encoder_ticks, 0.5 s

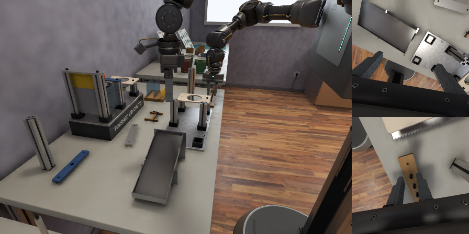R joints 92 42 -122 95 -59 -1 -127, 512 -353 872, 0 0 -100, 100 -1 0, 26. L joints 112 15 -118 84 -70 23 -4, 586 164 1067, 0 0 -100, 30 -95 0, 110. Torso joints 800. Base. Camera 385 748 1301, 26 -84 -47, -95 -30 1
3093,2528,658,3131,1377,2035,599,26,3320,2221,700,3009,1255,2312,2000,110,800,0,0,2048

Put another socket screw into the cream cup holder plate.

3080,2537,648,3112,1395,2031,641,26,3320,2221,700,3009,1254,2313,1999,110,799,0,0,2048
